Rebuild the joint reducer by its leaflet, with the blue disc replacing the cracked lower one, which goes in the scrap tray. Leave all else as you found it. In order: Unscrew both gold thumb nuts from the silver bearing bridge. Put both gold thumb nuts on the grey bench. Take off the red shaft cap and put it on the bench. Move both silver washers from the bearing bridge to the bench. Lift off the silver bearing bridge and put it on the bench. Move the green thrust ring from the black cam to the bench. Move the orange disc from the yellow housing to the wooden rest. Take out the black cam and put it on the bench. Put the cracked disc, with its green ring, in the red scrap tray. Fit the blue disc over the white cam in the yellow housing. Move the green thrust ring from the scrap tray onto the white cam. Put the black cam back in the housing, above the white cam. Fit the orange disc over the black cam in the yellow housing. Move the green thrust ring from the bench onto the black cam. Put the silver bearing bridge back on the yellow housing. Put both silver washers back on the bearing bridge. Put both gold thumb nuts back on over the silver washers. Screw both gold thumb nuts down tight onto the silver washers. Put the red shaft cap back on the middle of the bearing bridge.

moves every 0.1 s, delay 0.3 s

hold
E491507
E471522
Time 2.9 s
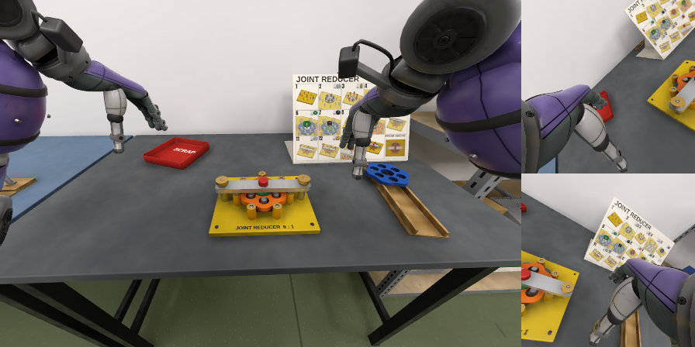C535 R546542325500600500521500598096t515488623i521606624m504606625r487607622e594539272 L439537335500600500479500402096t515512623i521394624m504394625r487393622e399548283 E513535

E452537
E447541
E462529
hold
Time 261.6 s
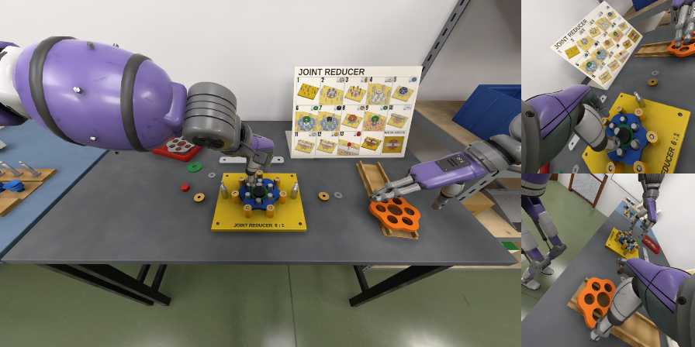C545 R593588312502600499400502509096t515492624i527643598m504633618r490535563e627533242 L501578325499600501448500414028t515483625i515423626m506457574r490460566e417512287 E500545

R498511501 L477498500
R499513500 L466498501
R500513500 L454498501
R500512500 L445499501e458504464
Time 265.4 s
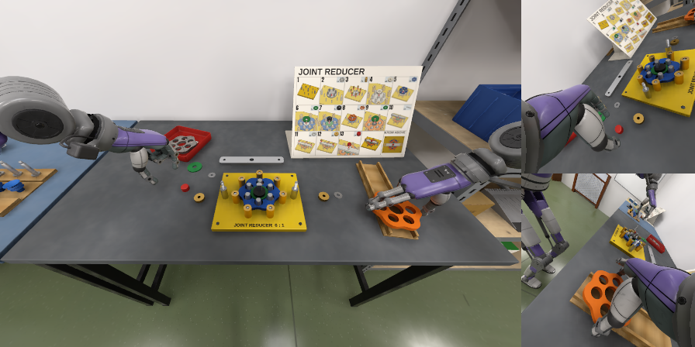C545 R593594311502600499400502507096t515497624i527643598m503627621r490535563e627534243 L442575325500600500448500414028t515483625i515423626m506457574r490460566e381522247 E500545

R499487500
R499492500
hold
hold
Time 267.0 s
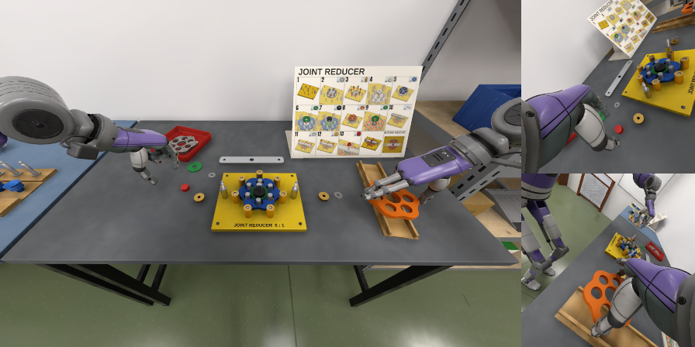C545 R582585313503600500400503499096t515497624i527643598m503627621r490535563e625532249 L442575325500600501448500414028t515483625i515423626m506457574r490460566e381522247 E500545

R456492507500491500500
R455493507500490501500e483497531
R455493507500490501500
R457494507501491500500
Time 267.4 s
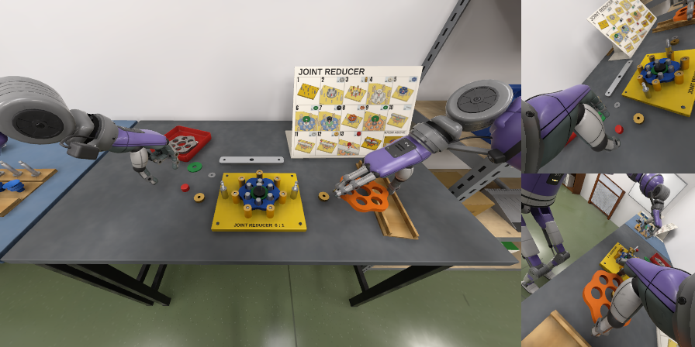C545 R563581316502600500401502485096t515497624i527643598m503627621r490535563e619533261 L442575325500600500448500414028t515483625i515423626m506457574r490460566e381522247 E500545

R455496507501491500500
R453498508500491501500e471499533
R454500508500491501500e470498531
R457500508501491500500
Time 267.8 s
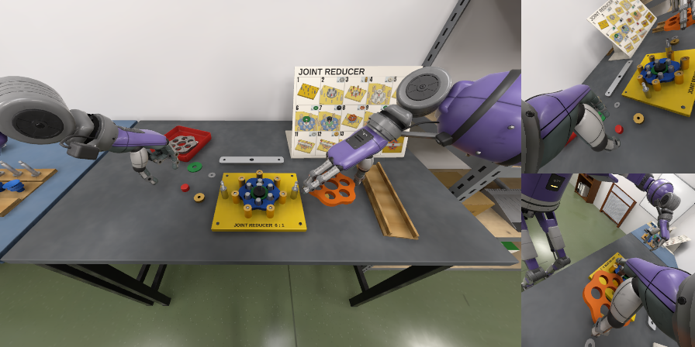C545 R544578319502600501404502471096t515497624i527643598m503627621r490535563e610532275 L442575325500600500448500414028t515483625i515423626m506457574r490460566e381522247 E500545

R457499508501491500500
R455498508500490501500
R459503507500490501500
R466508505501492500500e468501517
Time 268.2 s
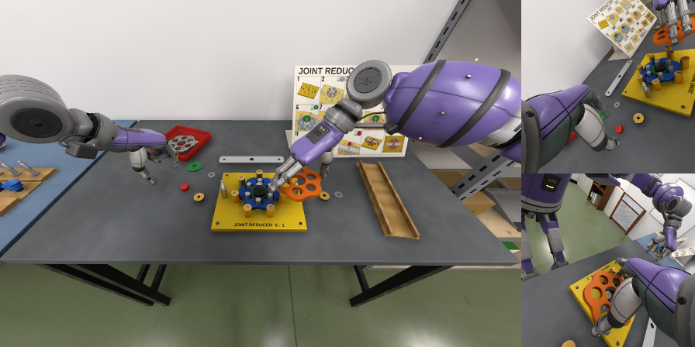C545 R524577322502600501409502458096t515497624i527643598m503627621r490535563e596531287 L442575325500600500448500414028t515483625i515423626m506457574r490460566e381522247 E500545

R477513503501496500500
R486516502
R494516500
R498512500
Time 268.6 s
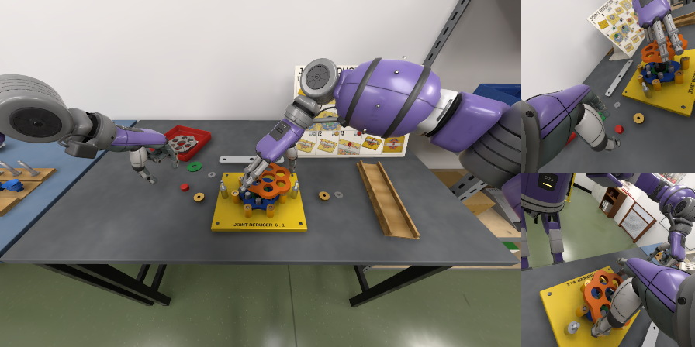C545 R508580325502600502415502447096t515497624i527643598m503627621r490535563e582533295 L442575325500600501448500414028t515483625i515423626m506457574r490460566e381522247 E500545

R500509500
R500505500
R500502500
hold
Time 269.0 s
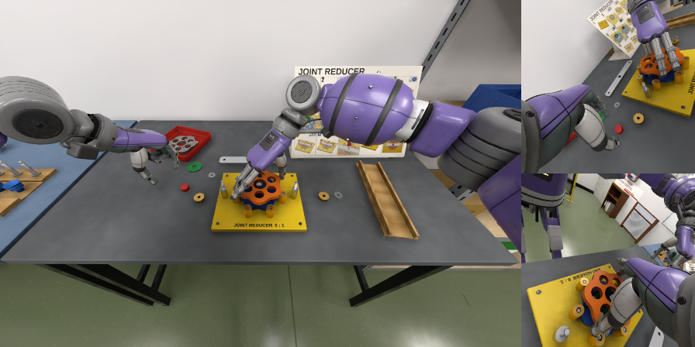C545 R505587325501600502415502447096t515497624i527643598m503627621r490535563e580537295 L442575325500600500448500414028t515483625i515423626m506457574r490460566e381522247 E500545

hold
hold
hold
hold
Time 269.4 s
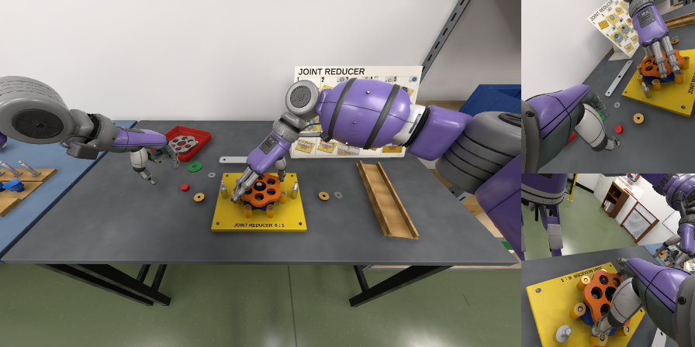C545 R505588325501600502415502447096t515497624i527643598m503627621r490535563e581537295 L442575325500600501448500414028t515483625i515423626m506457574r490460566e381522247 E500545

hold
R499501500
R498502500
R498503500
R499503500
R500503500
R500502500
R500502500
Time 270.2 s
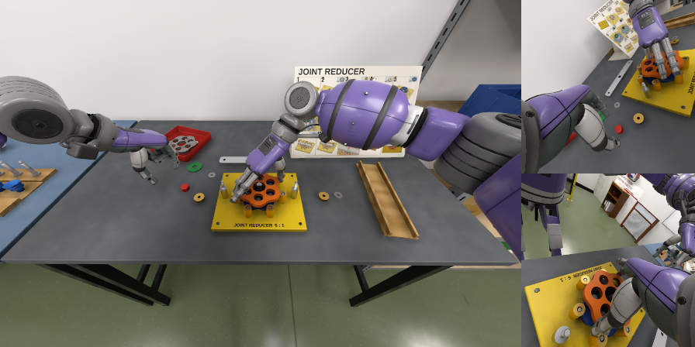C545 R504589325501600502415502447096t515497624i527643598m503627621r490535563e580538295 L442575325500600500448500414028t515483625i515423626m506457574r490460566e381522247 E500545

R500502500
hold
hold
hold
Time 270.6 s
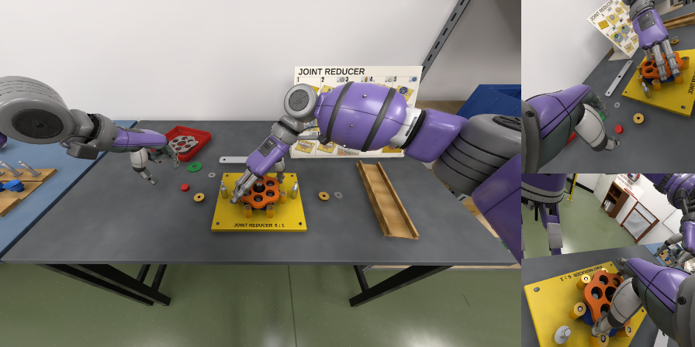C545 R504590325501600502415502447096t515497624i527643598m503627621r490535563e580538295 L442575325500600501448500414028t515483625i515423626m506457574r490460566e381522247 E500545

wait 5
R501501500
hold
hold
R500501501
R500502501
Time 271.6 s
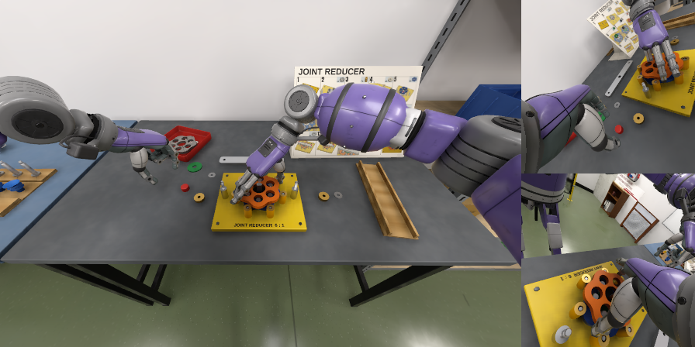C545 R505590325501600502415502447096t515497624i527643598m503627621r490535563e580538295 L442575325500600501448500414028t515483625i515423626m506457574r490460566e381522247 E500545

R500502500
hold
R500501500
R500501500
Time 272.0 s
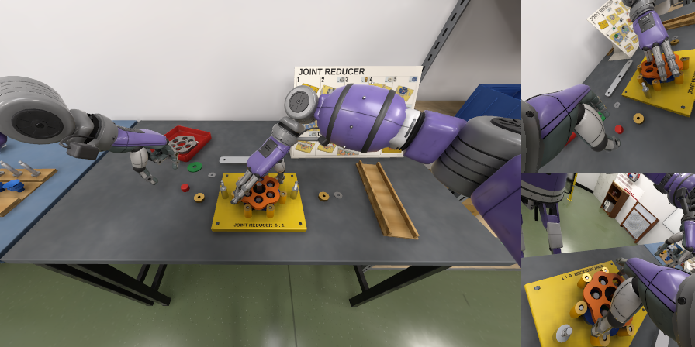C545 R505590325501600502415502447096t515497624i527643598m503627621r490535563e580539295 L442575325500600501448500414028t515483625i515423626m506457574r490460566e381522247 E500545

hold
hold
hold
hold
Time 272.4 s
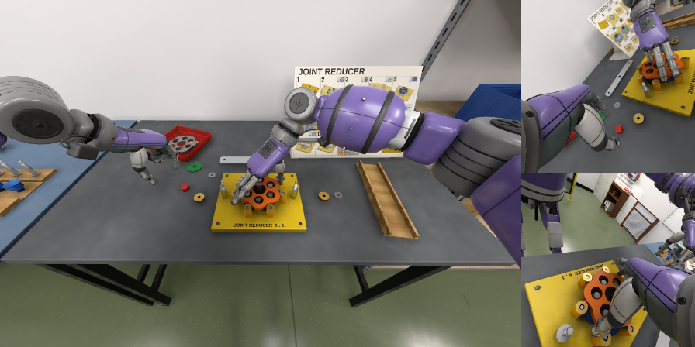C545 R505591325501600502415502447096t515497624i527643598m503627621r490535563e580539295 L442575325500600500448500414028t515483625i515423626m506457574r490460566e381522247 E500545

hold
hold
hold
R500501500
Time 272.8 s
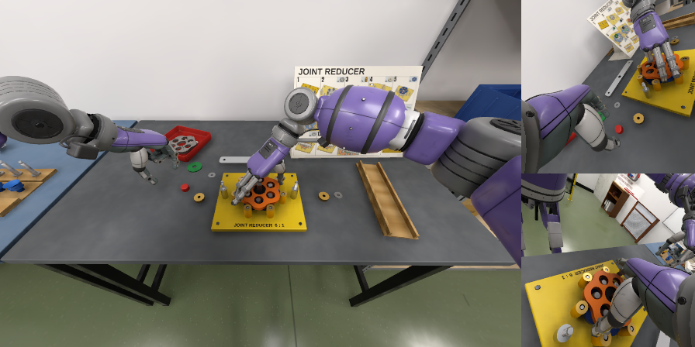C545 R505591325501600502415502447096t515497624i527643598m503627621r490535563e580539295 L442575325500600501448500414028t515483625i515423626m506457574r490460566e381522247 E500545

hold
R499502500
R499503500
R500503500
R500502500
hold
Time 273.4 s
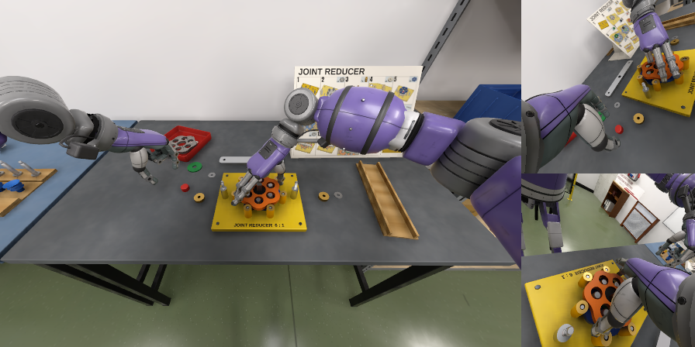C545 R505592325501600502415502447096t515497624i527643598m503627621r490535563e580539295 L442575325500600501448500414028t515483625i515423626m506457574r490460566e381522247 E500545

hold
hold
hold
hold
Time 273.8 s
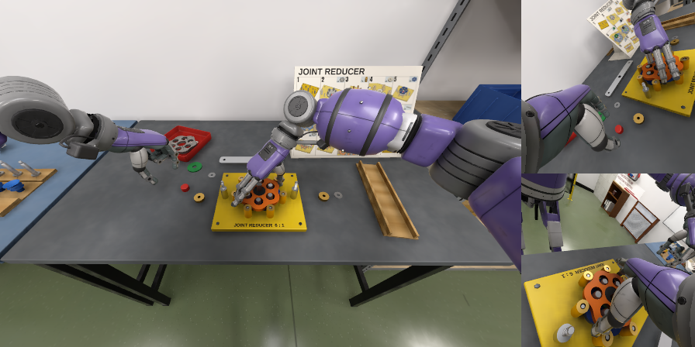C545 R505592325501600502415502447096t515497624i527643598m503627621r490535563e580540295 L442575325500600501448500414028t515483625i515423626m506457574r490460566e381522247 E500545

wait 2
Rt499501501m500504498
hold
Rm500504498
Rm500503498
Rt500501500m500502499
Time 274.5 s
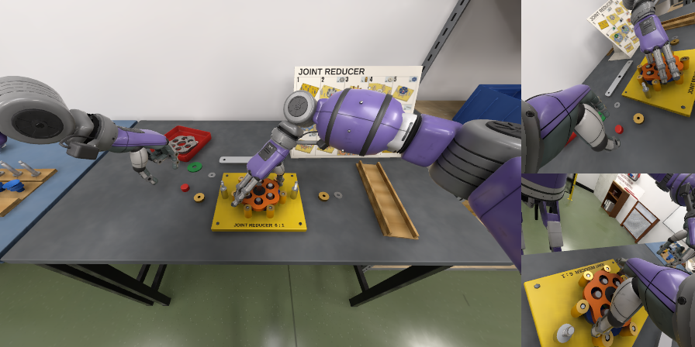C545 R505592325501600502415502447096t514496625i527643598m503630619r490535563e580540295 L442575325500600501448500414028t515483625i515423626m506457574r490460566e381522247 E500545

Rt501500500m500501500
hold
Rt501501500
Rm500499500
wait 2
Rt503498500
Rt502498500
Rt502498500
Rt502495499m500501500
Rt503493498
Rt503492497m501501499
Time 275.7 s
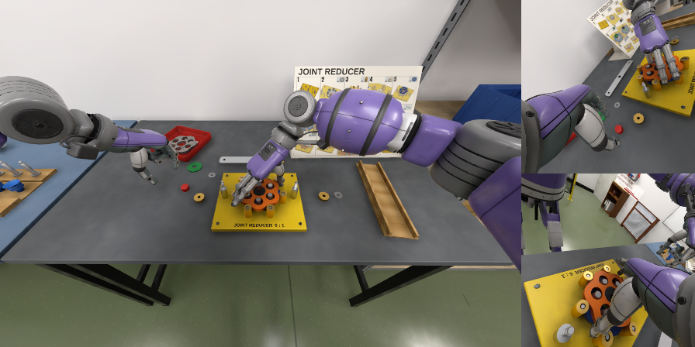C545 R505592325501600502415502447096t517494625i527643598m503632618r490535563e580540295 L442575325500600501448500414028t515483625i515423626m506457574r490460566e381522247 E500545

Rt502493497
hold
Rt501498499
Rt501499500
Rt501499500
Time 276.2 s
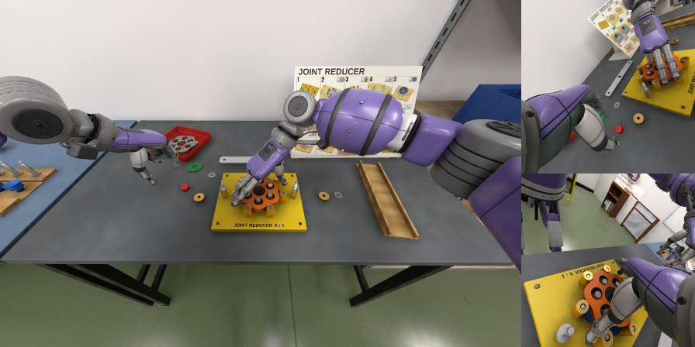C545 R505592325501600502415502447096t521483621i527643598m504633617r490535563e580540295 L442575325500600501448500414028t515483625i515423626m506457574r490460566e381522247 E500545

Rt501499500
Rt501500500
R500498499t501500500
R501495499t501500500
R501490500t501500500
R500485501t501500500e500489501
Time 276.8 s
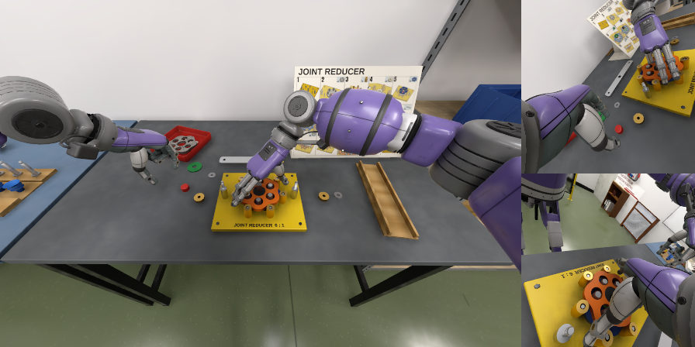C545 R505592325501600502415502447096t522483621i527643598m504633617r490535563e580539295 L442575325500600501448500414028t515483625i515423626m506457574r490460566e381522247 E500545

R500476501t501500500e501483501
R500470500t501500500
R500474500t501500500
R500482500t501500500
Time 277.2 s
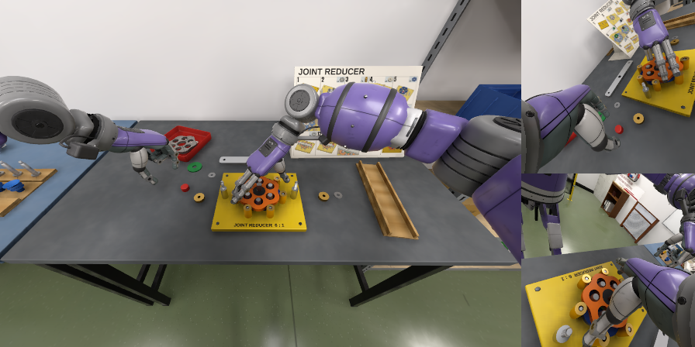C545 R505587325501600502415502447096t523483621i527643598m504633617r490535563e580535295 L442575325500600501448500414028t515483625i515423626m506457574r490460566e381522247 E500545

R500492500t501500500
Rt501500500
hold
hold
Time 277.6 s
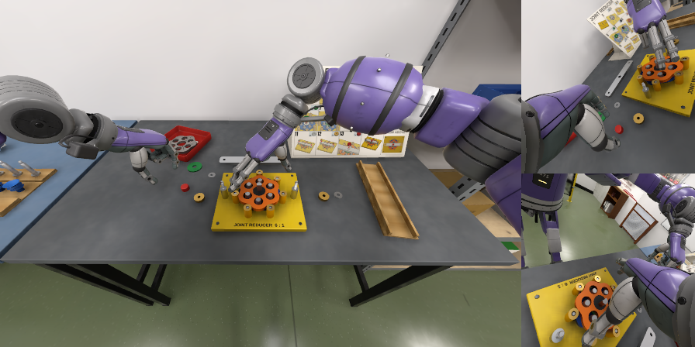C545 R505577325501600502415502447096t524483621i527643598m504633617r490535563e581531295 L442575325500600501448500414028t515483625i515423626m506457574r490460566e381522247 E500545

Lt500501500i500499500
Lt500507501i500492501
Lt500517501i500481500
Lt500525499i500475498
Lt500522497i500480497
Lt500514497
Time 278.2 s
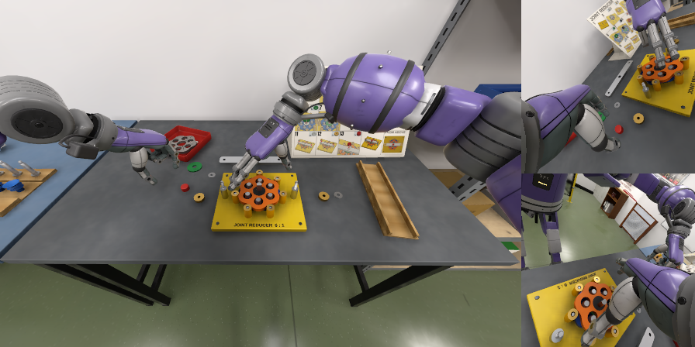C545 R505577325501600502415502447096t525483621i527643598m504633617r490535563e580531295 L442575325500600501448500414039t515490626i515415627m506457574r490460566e381522247 E500545

hold
hold
hold
hold
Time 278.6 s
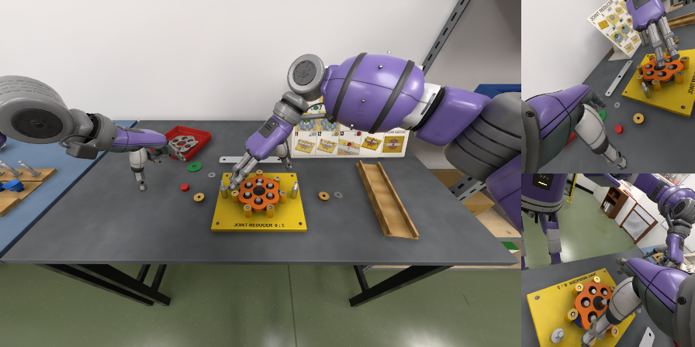C545 R505577325501600502415502447096t525483621i527643598m504633617r490535563e580531295 L442575325500600501448500414072t515512623i515394624m506457574r490460566e381522247 E500545

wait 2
R505500500500503500500 L500502506t500490502i500504502
R511499501500507500500 L500505514t500485502i500509502
R521499502500514500500 L502509524t500484498i500511501
R530498503499521500500 L502513532500499500500t500488493i500510500
R537497504499526501500e540495475 L502517540t500490487e517496532
R541496505500529501500 L503520545500499500500t500497495i500508491e522497537
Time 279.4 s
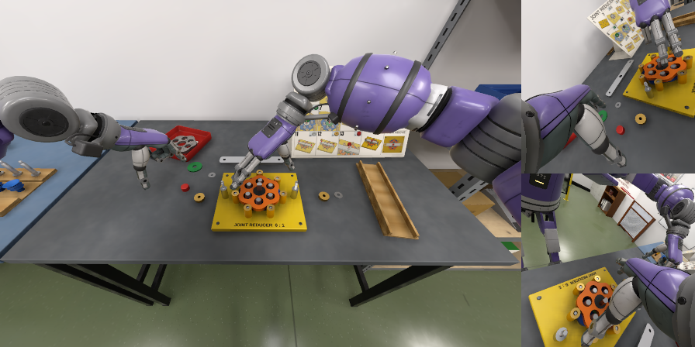C545 R508577325501600502412502453096t525483621i527643598m504633617r490535563e586531293 L442577329500600500448500414057t515501625i515402626m506457574r490460566e383521252 E500545

R543497505500530501500 L503523546500499500500t500496493i500509486
R542498505500529500500 L503524542500498500500t500496497i500504499r500500499
R540498505500528500500 L501523534t500498496i500499499r500499500
R539499504500528501500 L500521524t499499498i500500499r500499500
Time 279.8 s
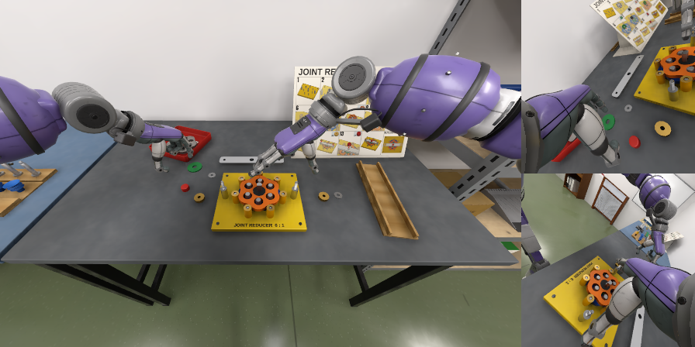C545 R524576327501600501400501492096t525483621i527643598m504633617r490535563e603530281 L443585346500600499449499414039t515490615i515415621m506456574r490460566e392521267 E500545

R540499503499529501500 L499515513t500497499i501506495m500500499r500500499
R540499503499529500500e520495470 L499509505t500494499i501507496m500500497r500500497
R536499503500526500500e516495473 L500504501t500501500i500499499m500500501r500501500
R532499503500522500500e513498476 Lt500500501i500499500m500500501
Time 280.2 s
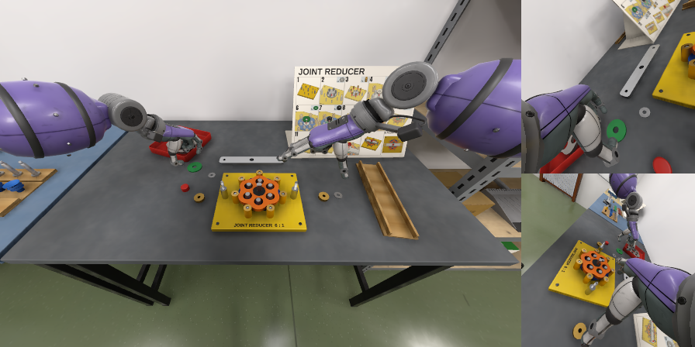C545 R542575330500600500406500534096t525483621i527643598m504633617r490535563e616529267 L443594359500600499451499413035t515487611i515417617m506456574r490459566e398526276 E500545

R523499503500516500500 Lt500504501i500497498m500500502
R513499502500509500500 Lt500500501i500501499
R505500500500504500500 Lt500502500i500499498
R501499500
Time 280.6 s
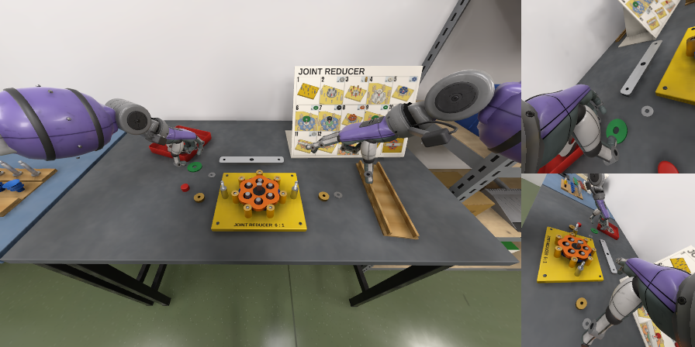C545 R557575331500600500425500566096t525483621i527643598m504633617r490535563e621528258 L443596360500600499451500413032t515485611i515419615m506457574r490460565e399527276 E500545

hold
hold
hold
L499509502
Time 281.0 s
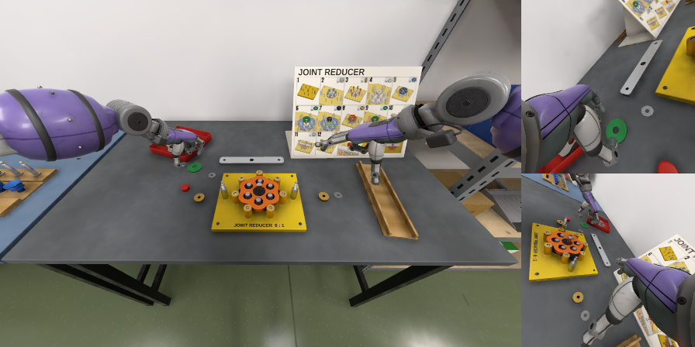C545 R559575332500600500429500570096t525483621i527643598m504633617r490535563e622528257 L443596360500600499451500413035t515487611i515419612m506457574r490460566e399527276 E500545

L499517503501500500500
L500520502
L501517501
L501512500
L500507500
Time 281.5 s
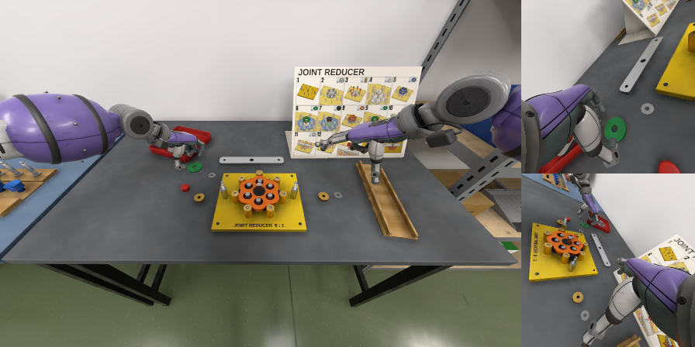C545 R559575332500600500429500570096t525483621i527643598m504633617r490535563e622528257 L443601361500600500451500413035t515487611i515419612m506457574r490460566e400530277 E500545

Le501497501
hold
hold
hold
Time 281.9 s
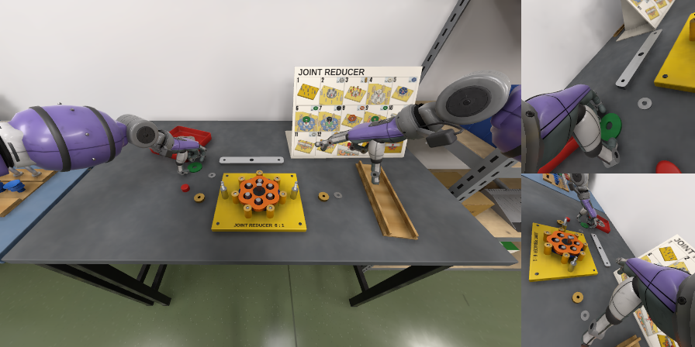C545 R559575332500600500428500570096t525483621i527643598m504633617r490535563e622528257 L443605361500600501451501413035t515488611i515419612m506457574r490460566e400531278 E500545

L500504500t500497497i500502496
L500506501t501495495i501504495
Li501505496
Lt501496498i501504499
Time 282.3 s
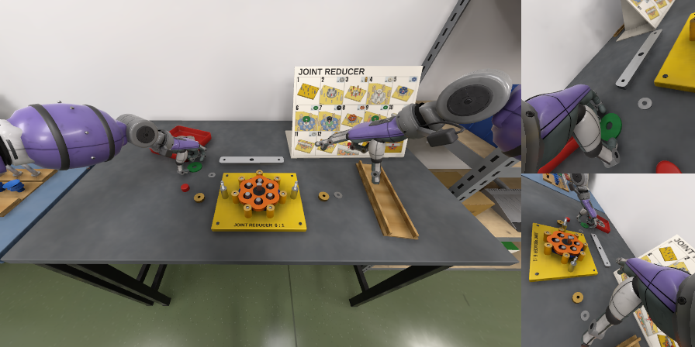C545 R559574332500600500428500570096t525483621i527643598m504633617r490535563e622528257 L443604361500600501451501413035t515488611i516419612m506457574r490460566e400530278 E500545

Lt500499500i500501500
Lt500497500i500503500m500500499
Lt500496500i500504499m500500497r500500497
hold
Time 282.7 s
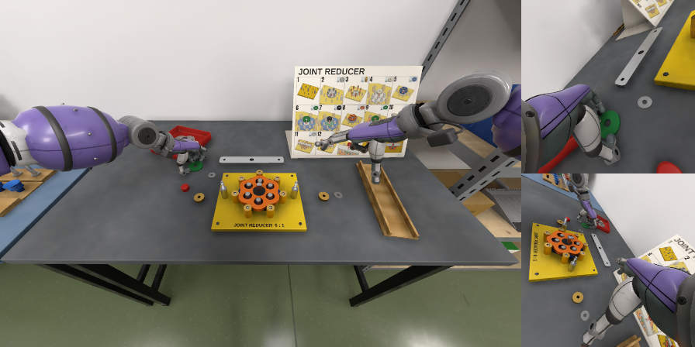C545 R559574331500600500428500570096t525483621i527643598m504633617r490535563e622528257 L443606361500600500451500413028t516482606i516423608m506457574r490460566e401531278 E500545

Li501505499m500500497r500500497
L499500500m500500497r500500497
L499498500m500500497
L499496500
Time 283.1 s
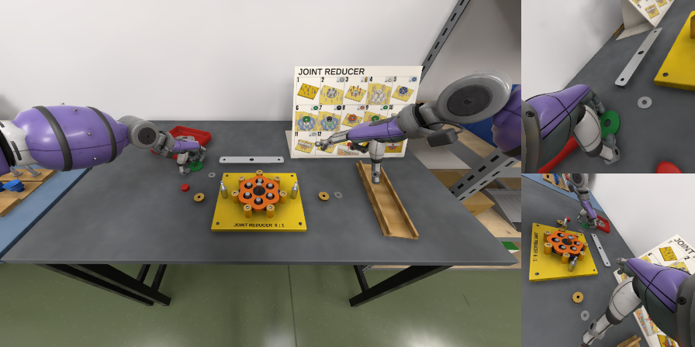C545 R559574331500600500428500570096t525483621i527643598m504633617r490535563e622528257 L443606361500600500451500413027t516482607i516424607m506456571r490460562e401531278 E500545

L500494500t500494499i500505499m500500497r500499498
L500493500
L500488500m500500497r500499497
L500483501
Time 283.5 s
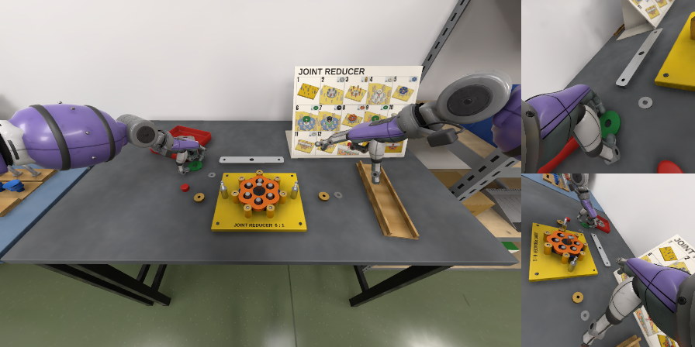C545 R559574331500600500428500570096t525483621i527643598m504633617r490535563e622528257 L443604361500600500451500413027t516482607i516424608m506456568r490460560e400530278 E500545

L500483501m500499498r500499498
L500487500
L500492500
Lm500499499r500499499
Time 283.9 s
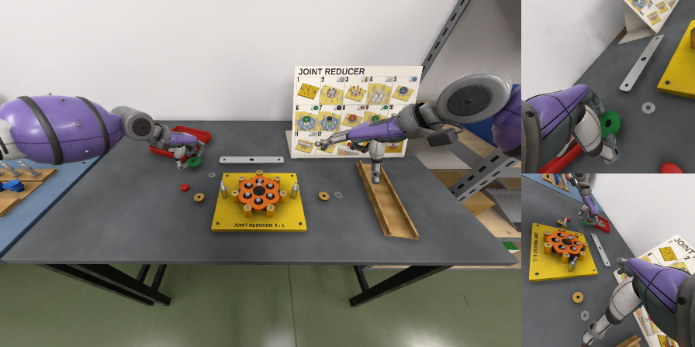C545 R559574331500600500428500570096t525483621i527643598m504633617r490535563e622528257 L443598361500600500451500413027t516482607i516424608m506456565r490459557e399528277 E500545

hold
hold
hold
hold
hold
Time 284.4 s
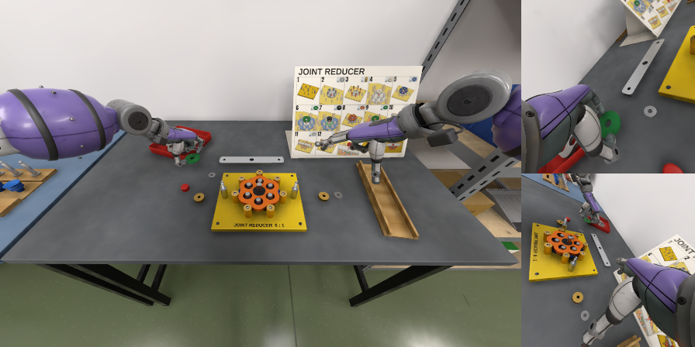C545 R559574331500600500428500570096t525483621i527643598m504633617r490535563e622528257 L443596361500600500451500413028t516482607i516424608m506455563r490457556e399527277 E500545

L504497498
L509493494
L520488487
L530484480e500482499
L538481476
L544479472
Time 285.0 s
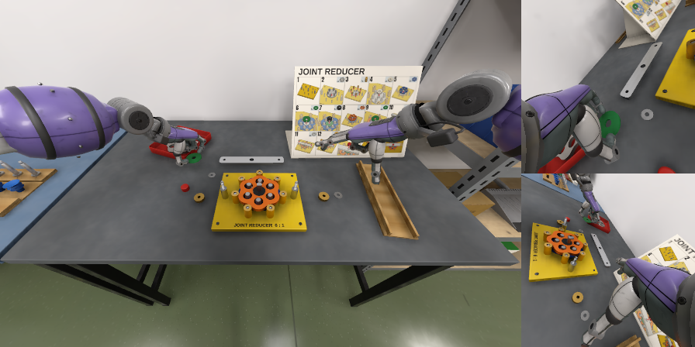C545 R559574331500600500428500570096t525483621i527643598m504633617r490535563e622528257 L449592357500600500451500413028t516482607i516424608m506455563r490457556e399525276 E500545

L546480471
L545483472e511486507
L546488472e515486510
L547492471e517489512
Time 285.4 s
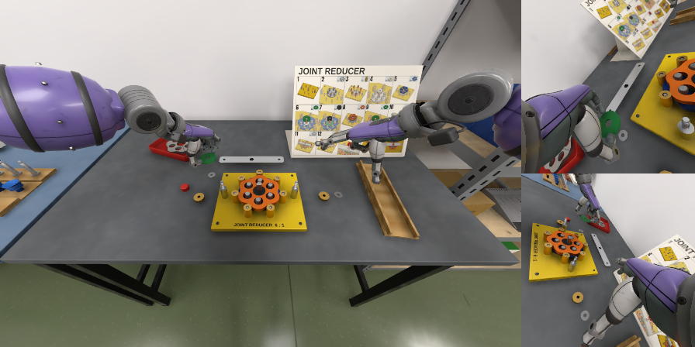C545 R559574331500600500428500570096t525483621i527643598m504633617r490535563e622528257 L465585347500600501451501413028t516482607i516424608m506455563r490457556e400517276 E500545

L546497470e521494515
L544501471499500499500e523496516
L538507475
L531510480
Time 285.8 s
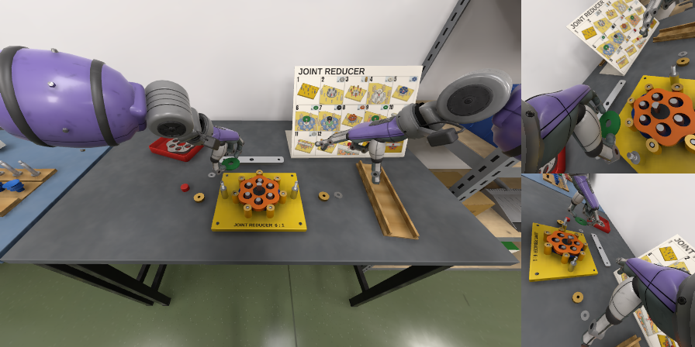C545 R559574331500600500428500570096t525483621i527643598m504633617r490535563e622528257 L485581335500600501451501413028t516482607i516424608m506455563r490457556e408513282 E500545

L519511487
R500500500 L509510494
L504506498
hold
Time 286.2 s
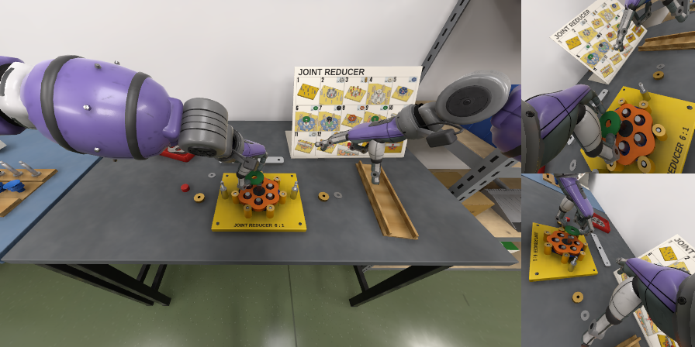C545 R559575332500600500428500570096t525483621i527643598m504633617r490535563e621528257 L498585327500600500451500413028t516482607i516424608m506455563r490457556e416514287 E500545

L500500500
hold
hold
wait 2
L501501499
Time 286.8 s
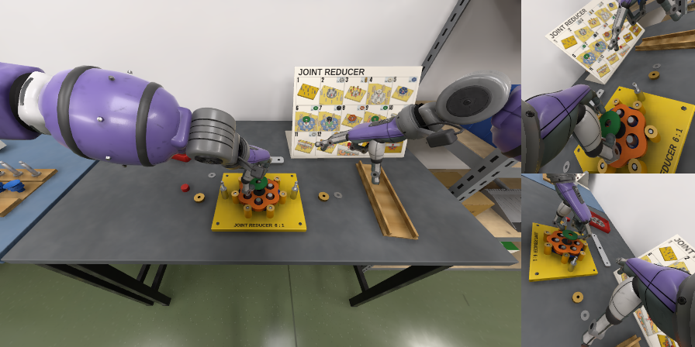C545 R559575332500600500428500570096t525483621i527643598m504633617r490535563e622528257 L499586326501600500451500413028t516482607i516424608m506455563r490457556e417515288 E500545

L502502498
L502503499
L501502500
hold
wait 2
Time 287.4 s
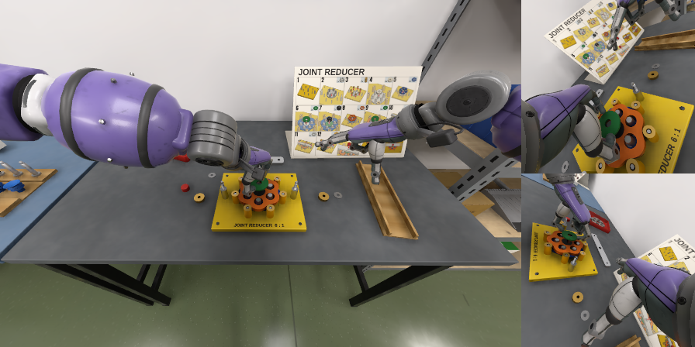C545 R559575332500600500428500570096t525483621i527643598m504633617r490535563e622528257 L500587326501600500451500413028t516482607i516424608m506455563r490457556e417516289 E500545

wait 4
L500501500
hold
L500501499
L500501499
L499501500
L499502500
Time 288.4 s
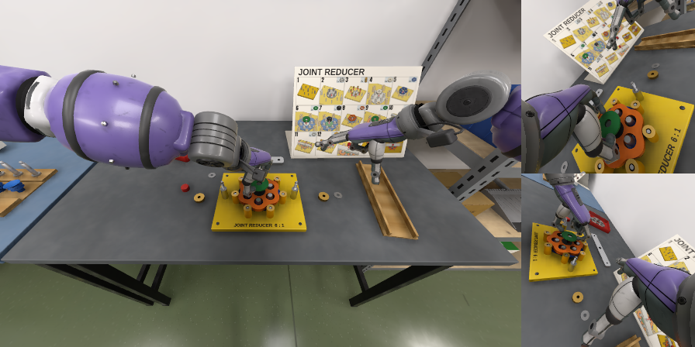C545 R559575332500600500428500570096t525483621i527643598m504633617r490535563e622528257 L500588326501600500451500413028t516482607i516424608m506455563r490457556e417516289 E500545

L500502500
L500502500
hold
L500502500
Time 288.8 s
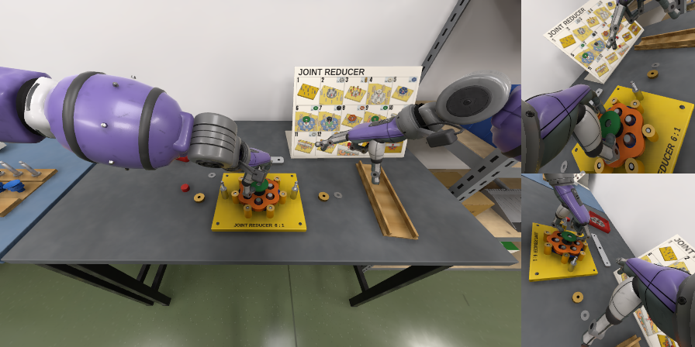C545 R559575332500600500428500570096t525483621i527643598m504633617r490535563e622528257 L500588326501600500451500413028t516482607i516424608m506455563r490457556e417517289 E500545

hold
hold
hold
hold
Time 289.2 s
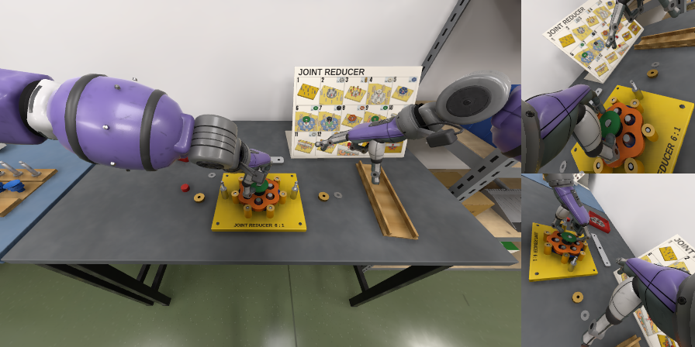C545 R559575332500600500428500570096t525483621i527643598m504633617r490535563e622528257 L500589326501600500451500413028t516482607i516424608m506455563r490457556e417517289 E500545

hold
L500501500
L500503500
L500505500
L500506500
